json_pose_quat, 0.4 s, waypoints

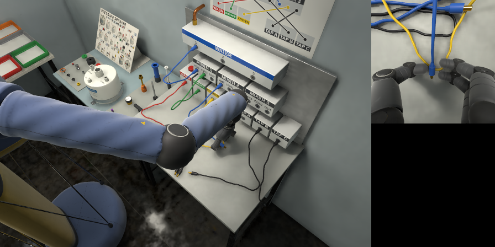R 801 -479 828, -3 19 -98, 97 25 2, 23, tips 0 -23 159, 15 22 160, -15 22 160. Base. Camera 255 -969 1961, 35 49 -80, 76 -64 -6
{"arm": {"position": [0.801, -0.479, 0.828], "rotation": [0.072, -0.608, -0.788, -0.066], "gripper": 0.023, "thumb": [0.000, -0.023, 0.159], "index": [0.015, 0.022, 0.160], "middle": [-0.015, 0.022, 0.160]}, "base": [0.000, 0.000, 0.000]}

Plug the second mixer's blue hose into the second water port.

{"arm": {"position": [0.801, -0.479, 0.823], "rotation": [0.066, -0.610, -0.787, -0.063]}}
